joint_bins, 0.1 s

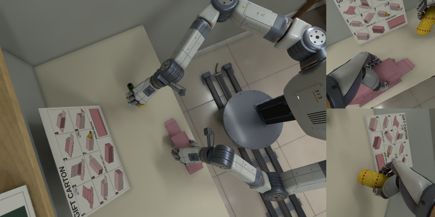R joints 90 55 -94 88 52 -43 9, 717 -341 112, 39 -38 -84, 83 54 14, 48, tips 16 15 124, 21 78 126, 4 78 125, -13 72 122, -27 74 109. L joints 50 6 -44 91 26 -83 54, 616 -63 63, -2 -34 -94, -100 6 0, 64, tips 16 -9 125, 21 -91 128, 4 -85 126, -12 -85 122, -28 -86 109. Torso joints 591. Camera 692 -109 989, -6 -15 -99, -92 40 0

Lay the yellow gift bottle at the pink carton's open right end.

127 131 131 131 137 129 132 88 128 128 128 128 128 128 128 128 128 128 128 128 128 128 128 128 128 128 128 128 128 128 131 128 128 128 128 128 128 128 128 128 128 128 128 128 128 128 128
